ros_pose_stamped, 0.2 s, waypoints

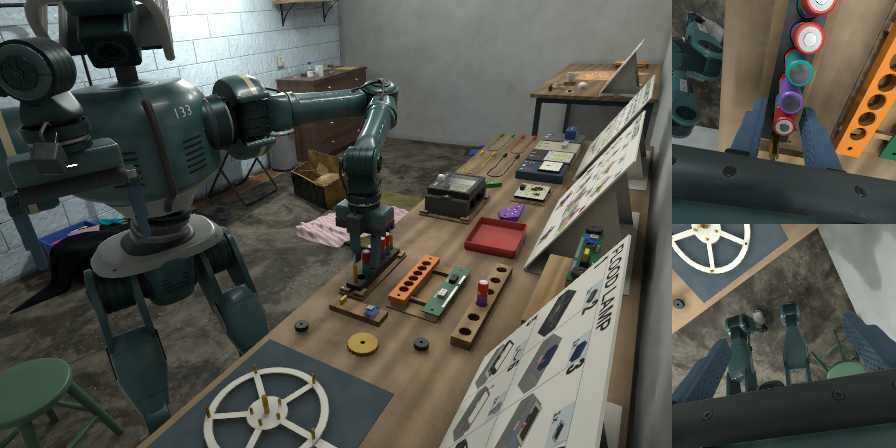R 379 -161 1082, 0 0 -100, 0 -100 0, 110. L 345 306 858, 0 1 -100, 94 35 0, 33. Base. Camera 969 -195 1328, -74 51 -44, 59 80 -6
right_pose: {position: {x: 0.3795, y: -0.1608, z: 1.0824}, orientation: {x: -1.000, y: 0.000, z: 0.000, w: 0.001}}
right_gripper: {position: 0.1100}
left_pose: {position: {x: 0.3454, y: 0.3064, z: 0.8577}, orientation: {x: -0.571, y: -0.821, z: -0.002, w: 0.002}}
left_gripper: {position: 0.0333}
base: {forward: 0.0000, left: 0.0000, turn_left: 0.000}

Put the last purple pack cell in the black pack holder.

left_pose: {position: {x: 0.3454, y: 0.3064, z: 0.8587}, orientation: {x: -0.571, y: -0.821, z: -0.002, w: 0.002}}
base: {forward: -0.0001, left: 0.0001, turn_left: 0.000}
